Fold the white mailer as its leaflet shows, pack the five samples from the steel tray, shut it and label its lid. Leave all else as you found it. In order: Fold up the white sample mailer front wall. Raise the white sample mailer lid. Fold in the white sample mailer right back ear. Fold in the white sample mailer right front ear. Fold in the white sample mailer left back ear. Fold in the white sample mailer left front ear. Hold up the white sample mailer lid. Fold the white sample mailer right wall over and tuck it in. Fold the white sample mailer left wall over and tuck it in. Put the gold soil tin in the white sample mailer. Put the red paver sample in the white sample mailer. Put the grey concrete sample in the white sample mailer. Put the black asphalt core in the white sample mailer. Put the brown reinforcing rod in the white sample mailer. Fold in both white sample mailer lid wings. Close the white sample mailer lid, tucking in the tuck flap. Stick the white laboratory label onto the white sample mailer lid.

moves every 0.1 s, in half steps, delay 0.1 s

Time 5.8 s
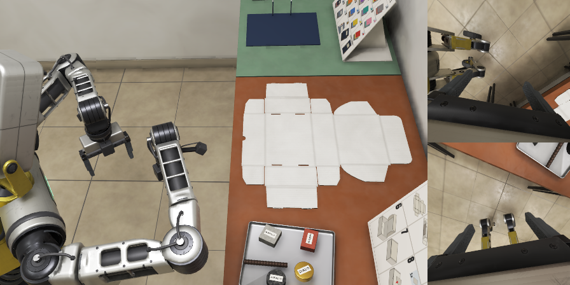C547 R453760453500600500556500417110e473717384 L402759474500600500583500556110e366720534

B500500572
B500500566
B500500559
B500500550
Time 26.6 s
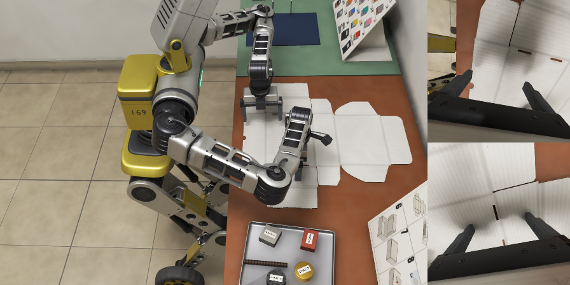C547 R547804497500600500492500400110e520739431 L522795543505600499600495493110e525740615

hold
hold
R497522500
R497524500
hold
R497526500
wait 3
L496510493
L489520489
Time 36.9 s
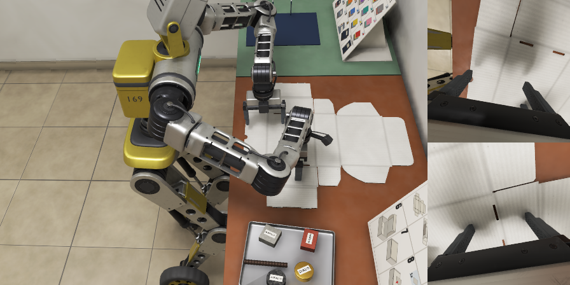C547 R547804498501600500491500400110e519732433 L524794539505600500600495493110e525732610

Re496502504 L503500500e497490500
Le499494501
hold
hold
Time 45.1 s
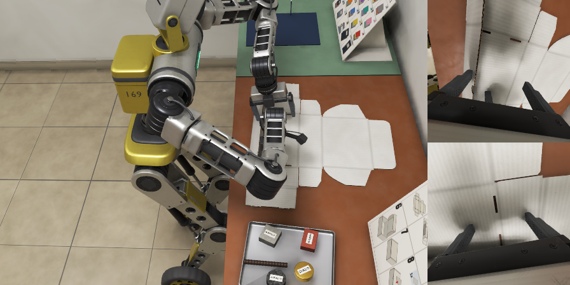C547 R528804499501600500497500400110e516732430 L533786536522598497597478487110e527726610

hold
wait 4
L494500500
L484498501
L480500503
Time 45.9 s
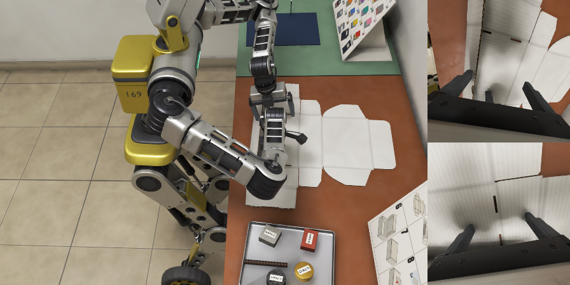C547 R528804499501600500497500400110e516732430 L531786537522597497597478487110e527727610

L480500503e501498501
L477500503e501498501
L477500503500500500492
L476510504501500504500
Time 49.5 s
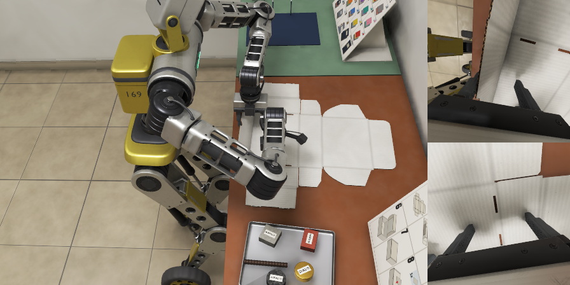C547 R528804499501600500497500400110e516732430 L512798539500600500599500487070e524734610

L513478499
L517474497
L520474497500502497500
L521476496499502496500
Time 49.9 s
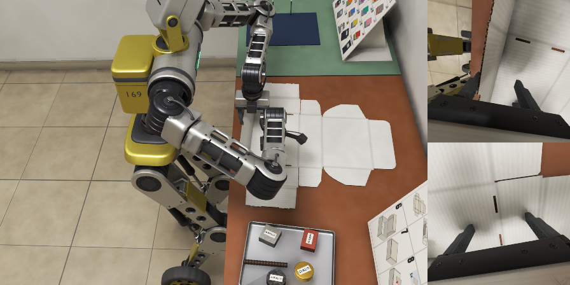C547 R528804499501600500497500400110e516732430 L514793539501600500599499487070e525731610

L524476496497500494500
L525482497499500496500
L527488496500500497500
L530496496
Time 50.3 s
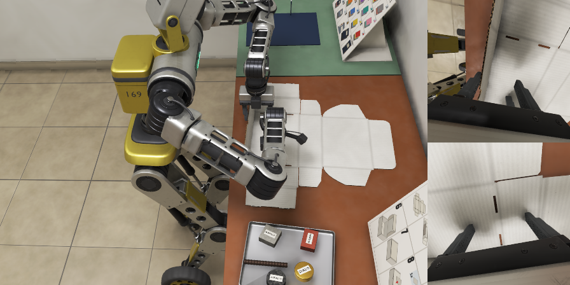C547 R528804499501600500497500400110e516732430 L519789538504600499599495486070e526729610

L533500496
L533504496
L533508496
L533510496
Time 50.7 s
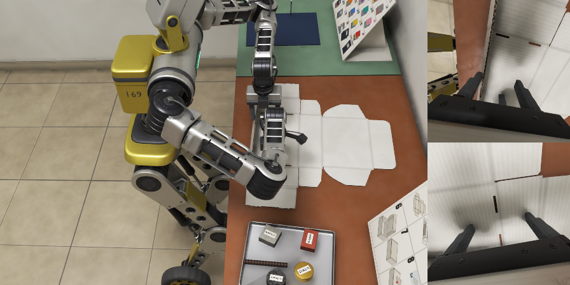C547 R528804499501600500497500400110e516732430 L525789537504600499599495486071e526728610

L531514497
L530516496
L527520496
L524522496e504500493
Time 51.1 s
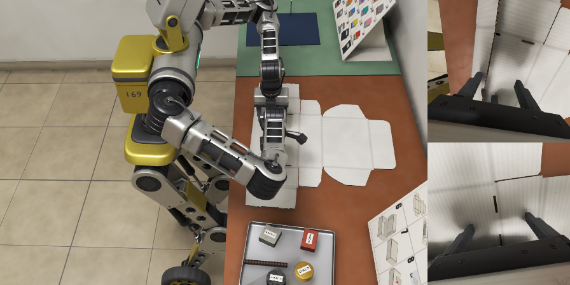C547 R528804499501600500497500400110e516732430 L531792537504600499599496486071e527729609

L523524497
L517520497
hold
hold
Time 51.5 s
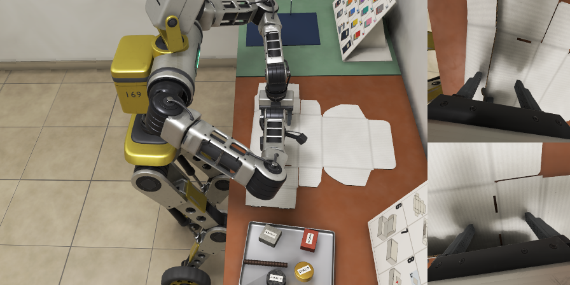C547 R528804499501600500497500400110e516732430 L533794536503600499599497486072e527728608

hold
hold
hold
hold
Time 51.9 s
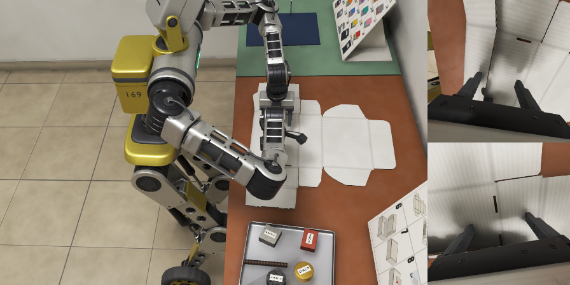C547 R528804499501600500497500400110e516732430 L534794536503600499599497486071e527729608

hold
hold
hold
hold
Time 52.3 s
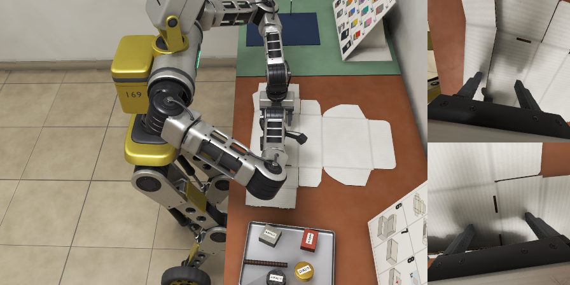C547 R528804499501600500497500400110e516732430 L534794536503600499599497486071e527729608

hold
hold
hold
hold
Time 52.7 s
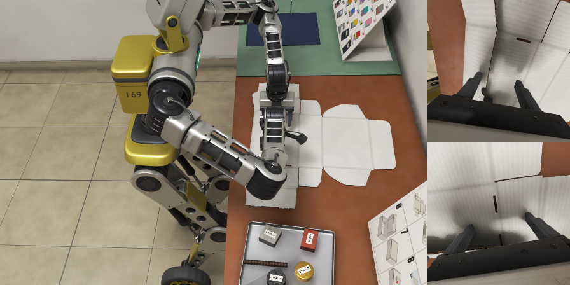C547 R528804499501600500497500400110e516732430 L534795536503600499599497486071e527729608

hold
L499496501500498494500
L490486501499498493500
L483484503
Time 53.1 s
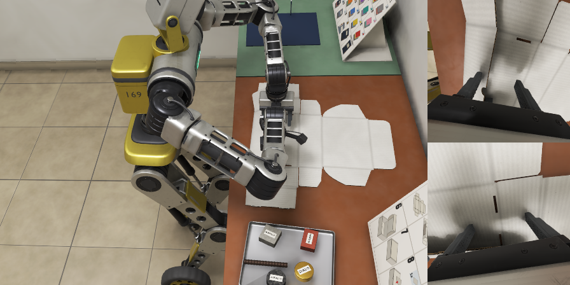C547 R528804499501600500497500400110e516732430 L533793536505600499599495486071e527728608

L477484503
L475486503
L472490503501500499504
L472498503500500500500
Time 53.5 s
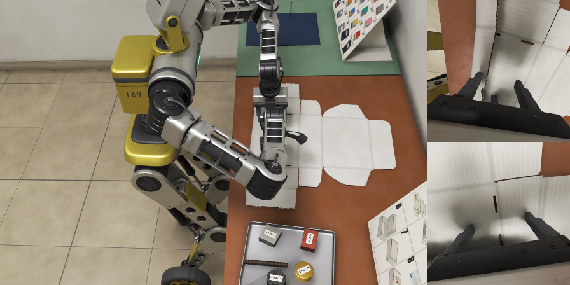C547 R528804499501600500497500400110e516732430 L528790537507600499599493487070e527728609

L470506504500500503500
L472512506
L473514504501500504503
L472514503
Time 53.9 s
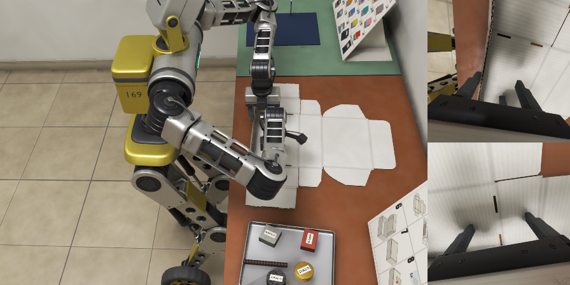C547 R528804499501600500497500400110e516732430 L522791538506600499599494487078e526729610

L470514501501500504500
L472514503501500504500
L473514504
L483508503500500503500
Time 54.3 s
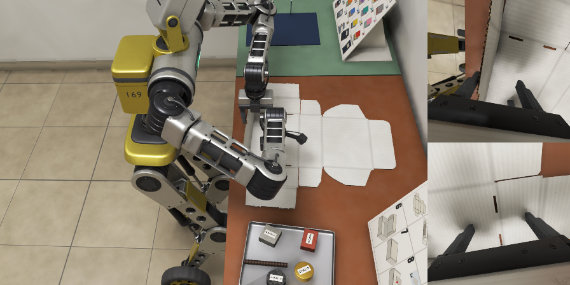C547 R528804499501600500497500400110e516732430 L515794539503600500599497487077e525732610

L496502501500500503505
hold
L501502499500500500497
L501502499
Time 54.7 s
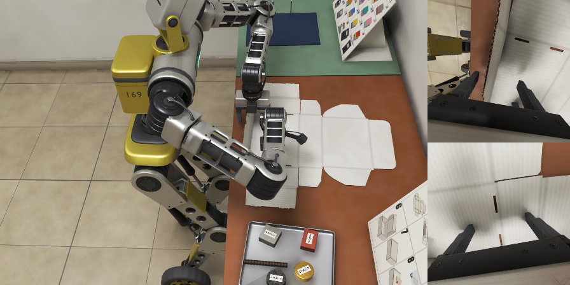C547 R528804499501600500497500400110e516732430 L514794539501600500599498487081e525732610

hold
hold
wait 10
L497504500499500493484
L494510500496500484467
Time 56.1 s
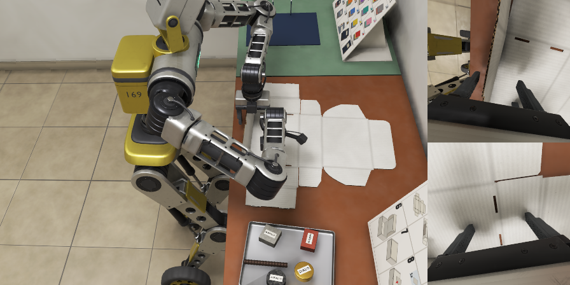C547 R528804499501600500497500400110e516732430 L514795539504600499599496487078e525733610

L492512503496500482500
L492512503499500482483
L493512501499500482500
L493512501497502483469
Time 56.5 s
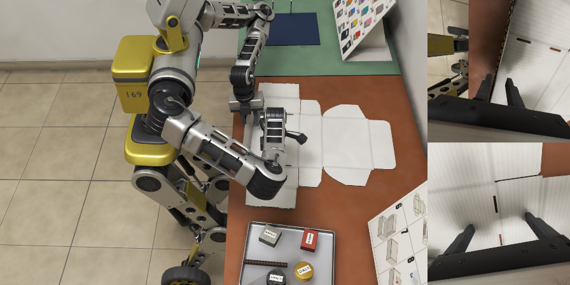C547 R528804499501600500497500400110e516732430 L512797539518598497598482487030e523736609

L496508501499502487500
hold
hold
hold
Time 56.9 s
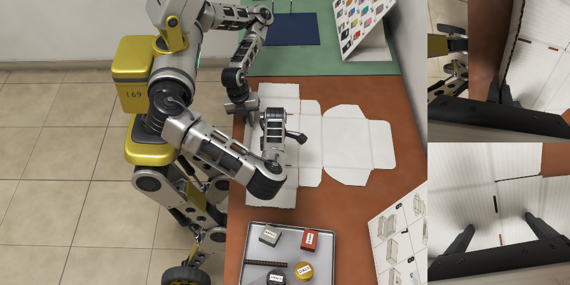C547 R528804499501600500497500400110e516732430 L511798539524597496596476487002e523738609

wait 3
R494496497500512503500
R494472497500526503500
R503462494504534501500
R507470490507534504500
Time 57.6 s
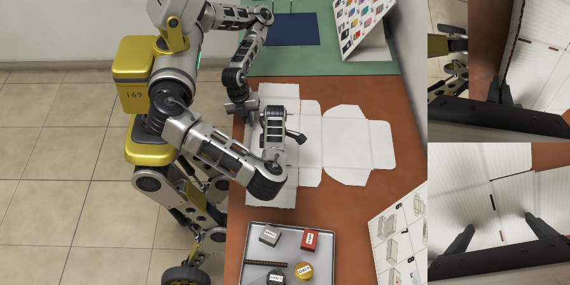C547 R528799498500600501481501402110e516731428 L511798539523597496596476486002e523738609

R509480486508532506500
R510482487508532506497
R510482487508532506500
R510484487508532506497
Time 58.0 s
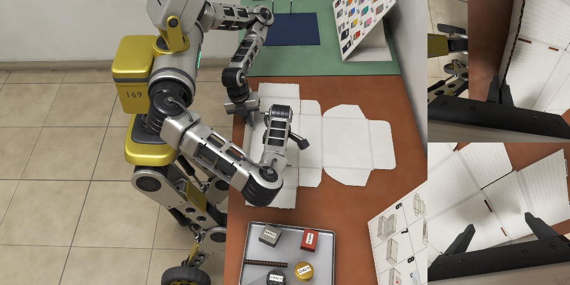C547 R530794495496600508457506410107e512730422 L511798539523597496596476486002e523738609

R510484487508530506500
R510482487508530506500
R510482487507532507500
R510484487507532507500
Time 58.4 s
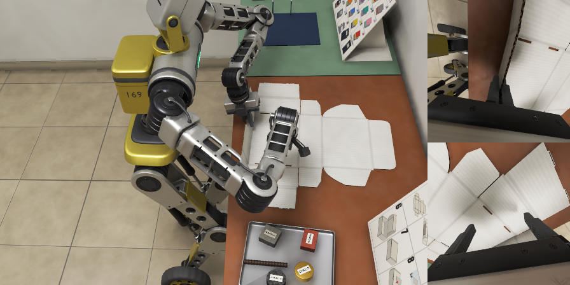C547 R532790492495599515437508423106e509729417 L511798539523597496596476486002e523738609

R511484486508532506500
R511484486508532506497
R510484487508532506507
R510482487508532506500
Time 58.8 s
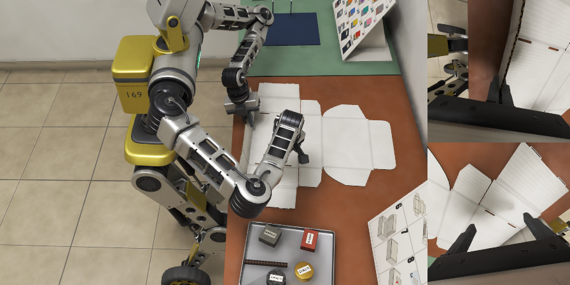C547 R534787489495597523420509441103e505728413 L511798539523597496596476486002e523738609

R510482487508532506500 L501500501499500501500
R511482486508532506500 L501496501
R513482487508532506500 L500492500496498501500
R513482487508532506497 L500490500
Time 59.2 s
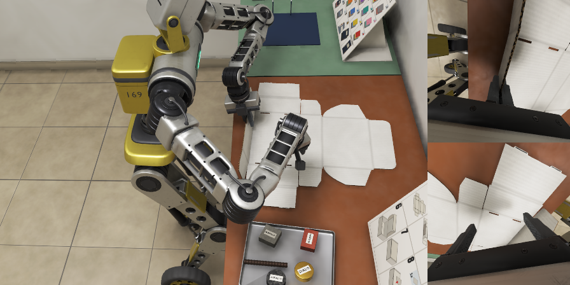C547 R537783487497595530407509463103e500726409 L511797540523597495596477487002e522737610

R511484486508530506507 L500490500496500501500
R513484485508530506500 L501492501496500501500
R511482486508532506500 L500492500494500500500
R511482486508532506500 L500490500
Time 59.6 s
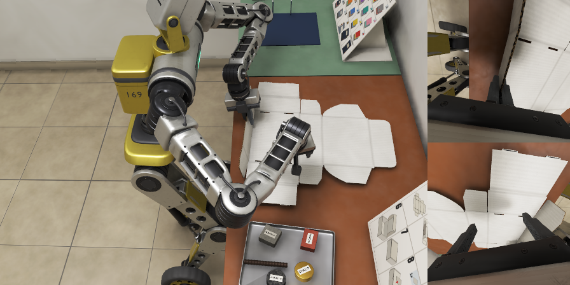C547 R539779483501593536401506487100e496725405 L511795540522597492597477488002e522736612

R511482486508532506500 L500490500496500501500
R513482487508532506497 L501490501496500501500
R511482486507532507507 L501492501494500500500
R511482486508532506500 L501492499494500500500
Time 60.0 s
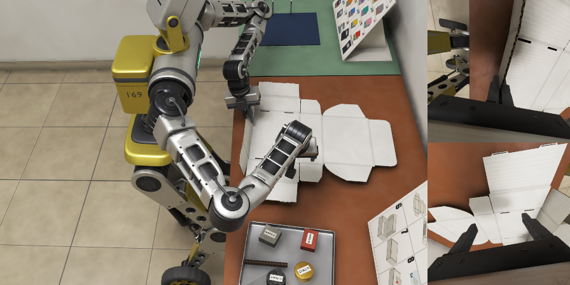C547 R542775480506591541401502511097e492724402 L511793540522597490597477489002e521734614

R513482485508532506500 L501492499496500501500
R514484486508530506500 L500490500496500501500
R516486490510530507500 L500492500
R516492493513528510497 L501494499496500501500
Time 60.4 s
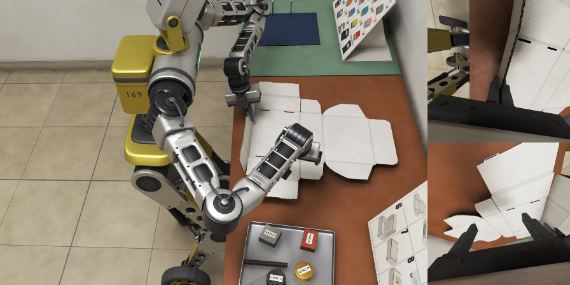C547 R545771478512588545406495534097e489723400 L511791540521597487597477489002e520733616

R517498494515526513507 L501496499
R520502497517524511500e496498499 Le501492501
R511504500510514507500
R506502500
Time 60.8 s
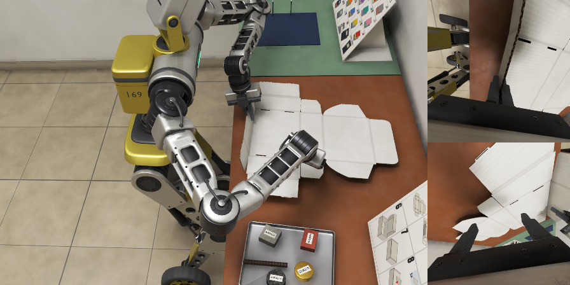C547 R548771477513584552414484548094e488722400 L511791540521597486597478490002e521732616

hold
R500500500500500500500
hold
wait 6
R510502501508510506503
